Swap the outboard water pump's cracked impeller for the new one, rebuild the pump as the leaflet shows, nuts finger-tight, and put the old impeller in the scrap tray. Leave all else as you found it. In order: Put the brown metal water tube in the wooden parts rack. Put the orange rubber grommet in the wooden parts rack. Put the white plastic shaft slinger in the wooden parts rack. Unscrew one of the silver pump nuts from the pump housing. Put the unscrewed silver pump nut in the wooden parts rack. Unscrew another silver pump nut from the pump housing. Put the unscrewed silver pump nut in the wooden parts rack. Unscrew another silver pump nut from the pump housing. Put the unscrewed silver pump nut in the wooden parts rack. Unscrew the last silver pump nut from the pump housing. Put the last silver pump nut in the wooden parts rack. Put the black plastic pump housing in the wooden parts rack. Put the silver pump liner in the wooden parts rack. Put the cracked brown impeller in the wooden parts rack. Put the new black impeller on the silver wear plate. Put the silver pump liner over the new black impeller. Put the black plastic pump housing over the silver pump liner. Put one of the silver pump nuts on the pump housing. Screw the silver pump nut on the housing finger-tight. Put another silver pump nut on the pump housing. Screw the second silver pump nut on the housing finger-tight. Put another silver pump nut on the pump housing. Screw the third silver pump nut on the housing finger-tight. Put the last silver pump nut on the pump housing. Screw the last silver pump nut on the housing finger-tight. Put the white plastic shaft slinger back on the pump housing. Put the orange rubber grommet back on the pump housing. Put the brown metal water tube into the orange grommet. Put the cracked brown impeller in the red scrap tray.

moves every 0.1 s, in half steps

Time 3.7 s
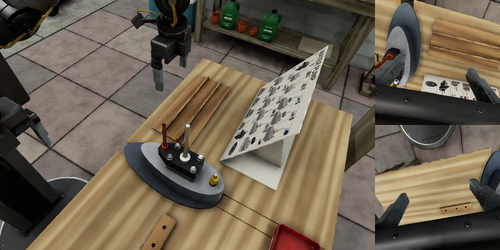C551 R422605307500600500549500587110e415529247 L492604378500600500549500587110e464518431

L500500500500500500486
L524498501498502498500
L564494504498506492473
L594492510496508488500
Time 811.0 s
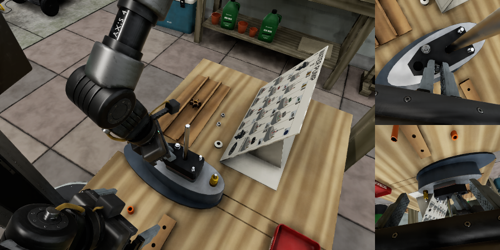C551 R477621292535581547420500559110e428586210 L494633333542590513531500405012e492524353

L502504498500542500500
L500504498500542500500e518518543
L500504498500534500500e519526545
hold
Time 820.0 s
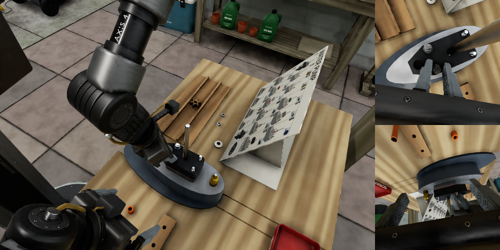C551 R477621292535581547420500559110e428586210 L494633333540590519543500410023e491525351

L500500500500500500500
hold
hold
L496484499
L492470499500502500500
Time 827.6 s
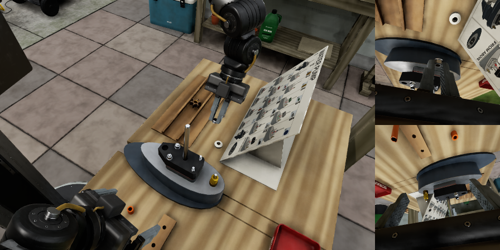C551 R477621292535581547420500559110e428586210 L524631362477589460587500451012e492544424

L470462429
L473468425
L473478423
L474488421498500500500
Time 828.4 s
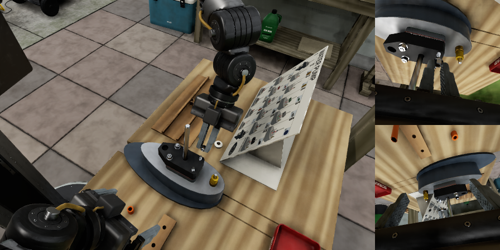C551 R477621292535581547420500559110e428587210 L514626333477588459587500451012e497543411

L490518484
hold
hold
hold
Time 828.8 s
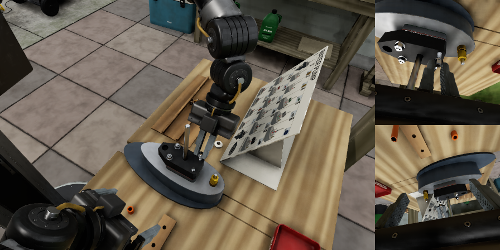C551 R477621292535581547420500559110e428586210 L513629331477588459587500451012e497545410

hold
L500502500
L502504502
L502506500
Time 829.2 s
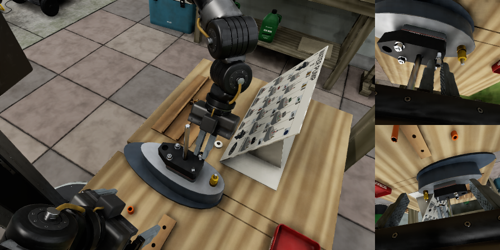C551 R477621292535581547420500559110e428586210 L513629331477588459587500451012e497545410

hold
L498504498
hold
L498504500
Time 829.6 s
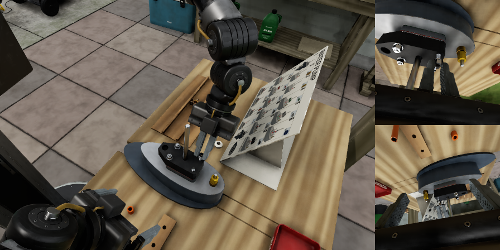C551 R477621292535581547420500559110e428586210 L513630331477588459587500451012e497546409

hold
hold
L500502500
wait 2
L500504500
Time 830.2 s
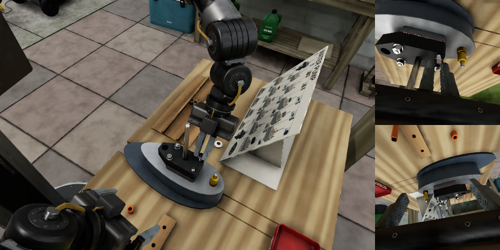C551 R477621292535581547420500559110e428586210 L513630331477588459587500451012e497546409

L500506500
L498506498
L500506498
L500504500
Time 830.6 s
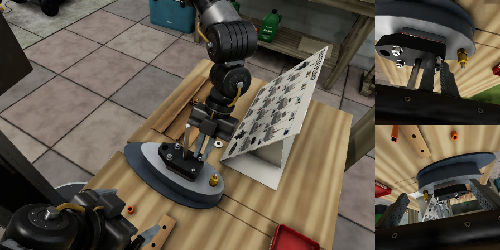C551 R477621292535581547420500559110e428586210 L513631331477588459587500451012e497547409

L500504500
hold
hold
L500502500500516500500
L500502500500534500500
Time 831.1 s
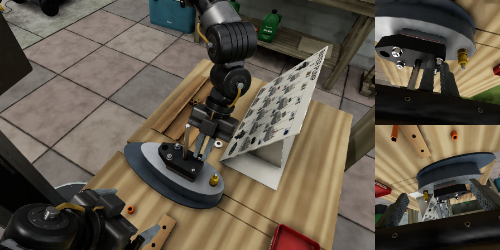C551 R477621292535581547420500559110e428586210 L513632331475588460585500448012e498547408

L500502500500542500500
L500502500500542498500
L500502500500542498500
L500504500500542498500
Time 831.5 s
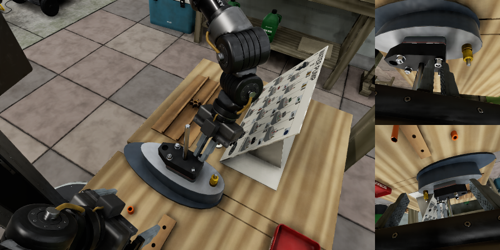C551 R477621292535581547420500559110e428586210 L512632332465588469566500425012e499544398

L500504500500542500500
L500504502500544500500
L500504502500544498500
L500502502500544498500
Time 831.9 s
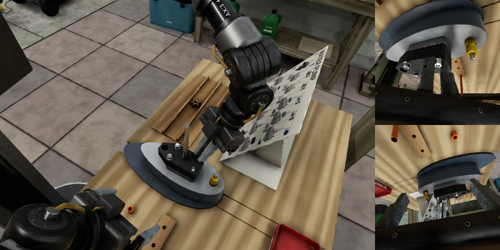C551 R477621292535581547420500559110e428586210 L512632332457588481541500409012e500540385

L502502502500542498500
L502502502500542498500
L502502502500542498500e492502436
L502502502500542500500
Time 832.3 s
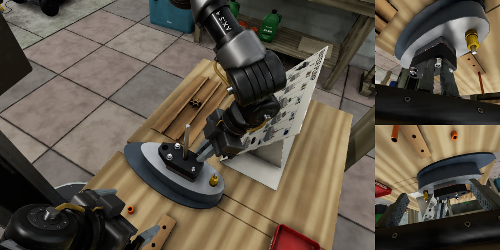C551 R477621292535581547420500559110e428586210 L512632332453588494513500401012e499539371

L502502502500542500500
L502502502498544498500
L502504502498544498500e486504447
L502504502500544500500
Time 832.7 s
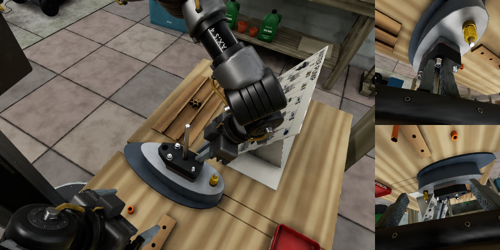C551 R477621292535581547420500559110e428586210 L512632333454588508483500402012e496538359

L502504502500542500500
L502504502500542498500
L502504502500542498500
L502504502500544500500
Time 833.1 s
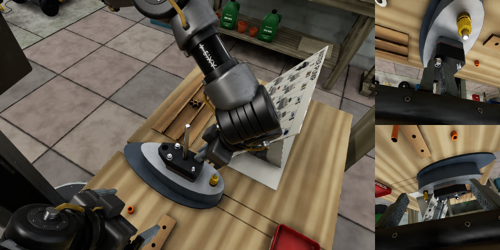C551 R477621292535581547420500559110e428586210 L512632333458588522455500411012e492538350

L504504503500544500500
L504504503500544500500
L504504503498542500500
L504504503498542500500
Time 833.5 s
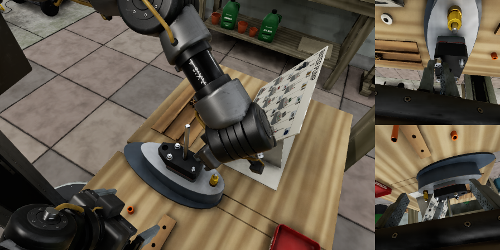C551 R477621292535581547420500559110e428586210 L512632333466588533430500428012e490540344

L504504503500542500500
L504504503500540500500
L504504503500526500500
hold
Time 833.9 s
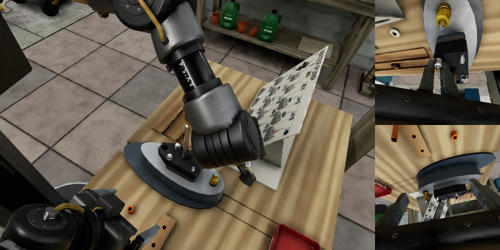C551 R477621292535581547420500559110e428586210 L513632334476588540414500448012e488537342

hold
L504504501500500500514
L504504501500500500510
hold
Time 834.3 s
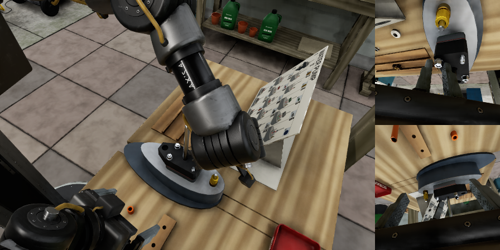C551 R477621292535581547420500559110e428586210 L513632334476588541414500449026e488538341

L500500502
hold
hold
hold
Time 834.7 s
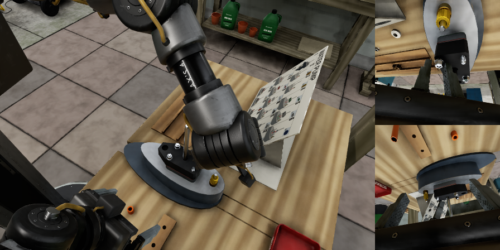C551 R477621292535581547420500559110e428586210 L513632334476588541414500449022e488538342

hold
L500500500500498500500
L500500500500484500500
L498498500500468500500
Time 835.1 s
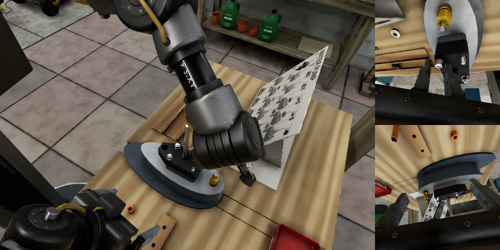C551 R477621292535581547420500559110e428586210 L513632334474588540416500446022e489538342

L498498498500460500500
L498500498500458500500
L498502498500458500500e511506520
Re500498500 L498500498500458500500
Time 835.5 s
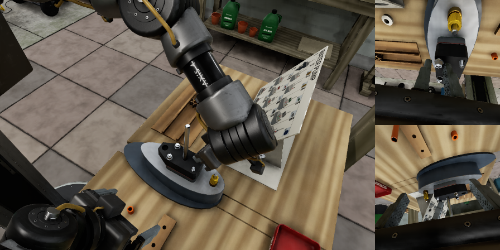C551 R477621292535581547420500559110e428587210 L513632333464588531435500424022e490541344

L498500500500458500500
L498498500498456500500
L496504499500458500500
L500500498500458500500e516496541
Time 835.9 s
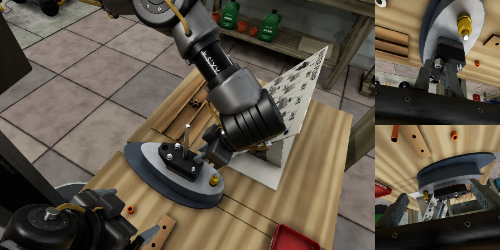C551 R477621292535581547420500559110e428586210 L512632333457588518461500408022e493542351

L501500496500458500500
L501498496500458500500
L498498498500458500500
L500498498500458500500
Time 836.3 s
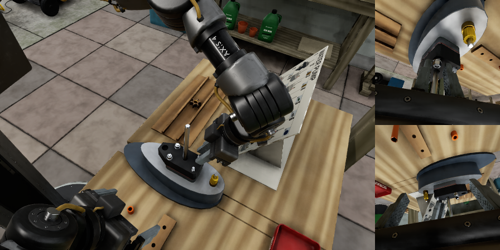C551 R477621292535581547420500559110e427586210 L512632332453588505490500401022e496542360

L500500500498458500500e515502571
L500500498498458500500
L500498498500458500500e511500575
L498500498500458500500
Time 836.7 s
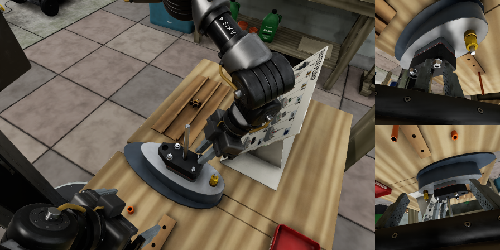C551 R477621292535581547420500559110e427586210 L513632332454588491519500402022e499543374

L498500498500458500500
L500498498498456500500
L500500500500456500500
L502500502500458500500
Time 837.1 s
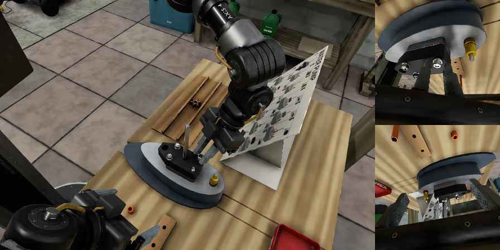C551 R477621292535581547420500559110e428586210 L513632332459588478548500412022e500546389

L500500500500458500500
L500500498498458500500
L500498498498458500500
L500500500500458502500
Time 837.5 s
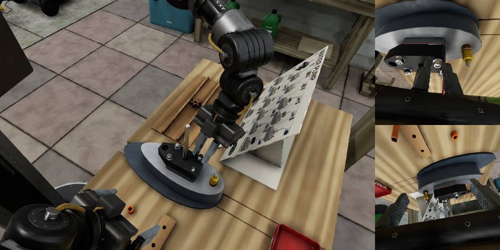C551 R477621292535581547420500559110e428586210 L513632331467588467571500430022e499551402

L500500498500458502500
L500500498500460500500
L500498498500474500500
hold
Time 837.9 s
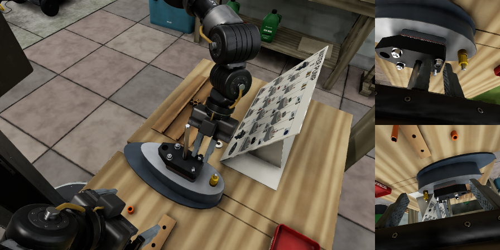C551 R477621292535581547420500559110e428587210 L513632331477588460587500451022e497554410

hold
hold
L500502500500500500478
hold
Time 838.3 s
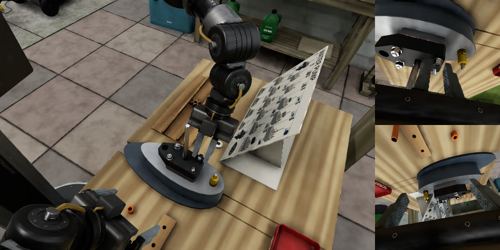C551 R477621292535581547420500559110e428586210 L513632331477588459587500451022e497554410

hold
L500500500
hold
hold
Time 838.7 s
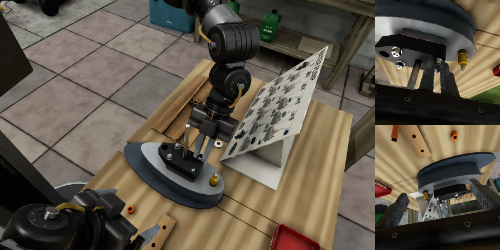C551 R477621292535581547420500559110e428586210 L513632331477588459587500451012e497555410

L500500500500510500500
L500500500500526500500
L500500502500536500500
L500500502500540500500
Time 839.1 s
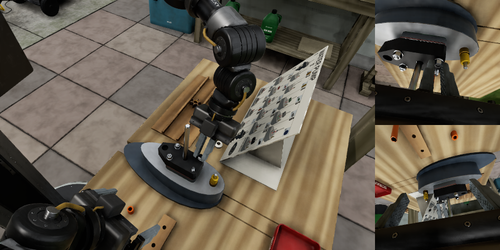C551 R477621292535581547420500559110e428586210 L513632331471588463579501439012e498553405

L500500502500542498500
L500500502500542498500
L500500502500542500500
L500500502500542500500
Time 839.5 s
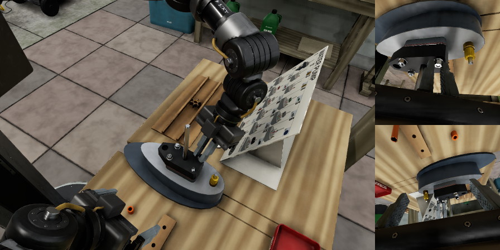C551 R477621292535581547420500559110e428586210 L512632332461588473557501418012e500549394

L500500502500542498500
L500500502500542498500e502468434
L500500502500542500500
L501498504500542500500
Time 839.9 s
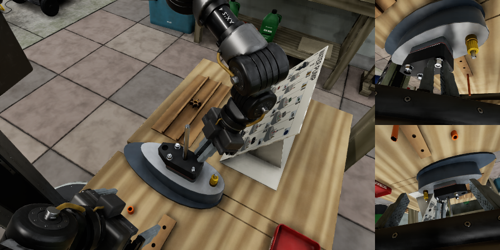C551 R477621292535581547420500559110e428586210 L512632332455588486530500405012e500544380

L501498504500542498500
L502498502500542498500
L502498502500542498500
L502498502500542500500
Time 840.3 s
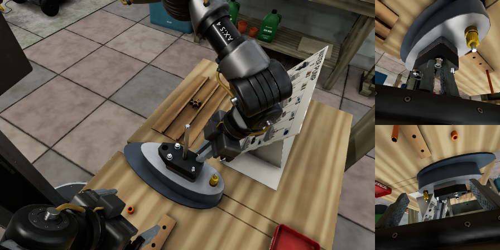C551 R477621292535581547420500559110e428586210 L512632332453588500501500400012e498541366

L504498503500542500500
L504500503498542498500
L504500503498542498500
L504502503500542498500
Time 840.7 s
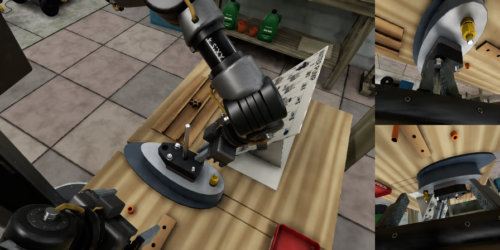C551 R477621292535581547420500559110e428586210 L512632333455588513471500404012e494540355

L504502503500542500500
L504502503500542500500
L504502503500542500500
L504502501500542498500
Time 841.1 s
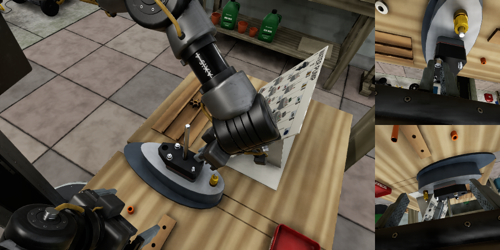C551 R477621292535581547420500559110e428586210 L512632333460588526445500417012e491540347

L504502503500542498500
L504500503498542500500
L504500503498542500500
L504502503500542500500
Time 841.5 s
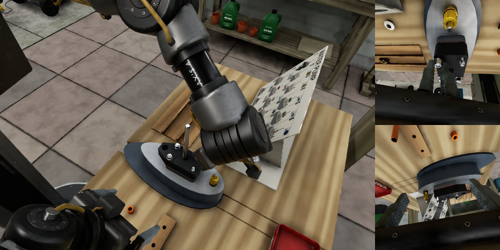C551 R477621292535581547420500559110e428586210 L513632334470588536423500437012e489539343

L504502503500534500500
hold
hold
hold
